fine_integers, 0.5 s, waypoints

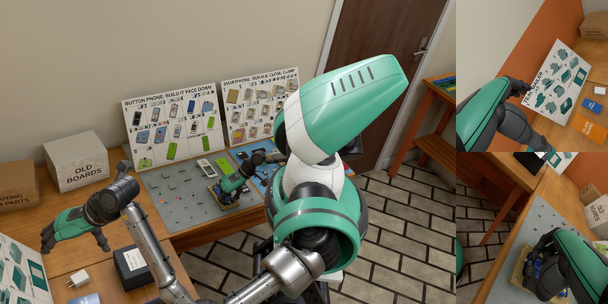R 205 -337 839, 4 -1 -100, 86 51 2, 3, tips 18 33 106, 19 56 107, 6 45 62, -10 43 56, -22 41 51. L 530 277 1293, 0 0 -100, -100 0 0, 96, tips 15 12 123, 21 -106 124, 4 -106 125, -13 -107 122, -28 -104 102. Base. Camera 237 854 2098, 0 -76 -64, -99 -9 11
20531,-33674,83873,15408,26938,94,298,1778,3286,10625,1905,5647,10749,647,4521,6246,-1001,4257,5610,-2164,4137,5107,52971,27657,129301,22212,-22211,-2,9600,1505,1199,12309,2111,-10566,12423,396,-10621,12529,-1255,-10689,12155,-2813,-10440,10220,0,0,0

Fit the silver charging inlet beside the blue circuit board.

20551,-33674,84334,15408,26935,96,414,1775,3299,10624,1853,5982,10750,647,4473,6392,-1051,4212,5659,-2144,4087,5208,52983,27650,129294,22212,-22208,-4,9600,1502,1198,12309,2112,-10565,12424,396,-10619,12530,-1256,-10691,12154,-2813,-10439,10221,-1,19,1
